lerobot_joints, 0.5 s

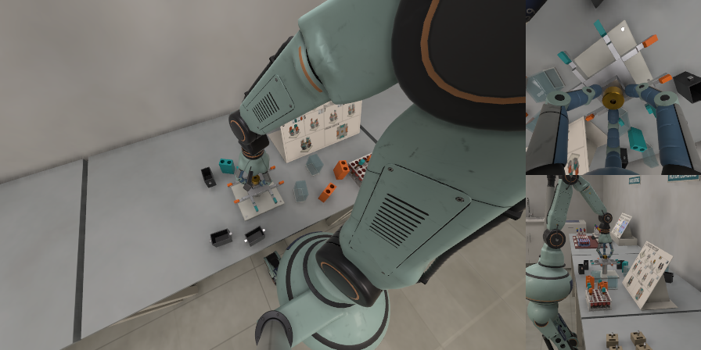R joints -15 3 134 -2 38 -10, 304 85 138, -1 0 -100, 89 45 0, 39, tips 0 -27 146, 24 14 146, -23 13 146. Torso joints 291. Base. Camera 32 182 665, 45 -21 -87, -42 -91 0
{"j1.pos": -15.1, "j2.pos": 2.6, "j3.pos": 133.6, "j4.pos": -2.4, "j5.pos": 37.5, "j6.pos": -9.8, "grip.pos": 27, "thumb_x.pos": 0.0, "thumb_y.pos": -27.5, "thumb_z.pos": 146.3, "index_x.pos": 24.1, "index_y.pos": 14.0, "index_z.pos": 146.2, "middle_x.pos": -23.4, "middle_y.pos": 13.4, "middle_z.pos": 146.5, "t1.pos": 291.0, "forward.pos": 0.0, "left.pos": 0.0, "turn_left.pos": 0.0}

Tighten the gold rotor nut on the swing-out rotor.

{"j1.pos": -15.3, "j2.pos": 2.7, "j3.pos": 133.4, "j4.pos": -2.8, "j5.pos": 37.7, "j6.pos": -71.3, "grip.pos": 27, "thumb_x.pos": 0.0, "thumb_y.pos": -27.6, "thumb_z.pos": 146.2, "index_x.pos": 24.2, "index_y.pos": 14.1, "index_z.pos": 146.1, "middle_x.pos": -23.2, "middle_y.pos": 13.2, "middle_z.pos": 146.4, "t1.pos": 291.0, "forward.pos": -0.2, "left.pos": 0.0, "turn_left.pos": 0.0}
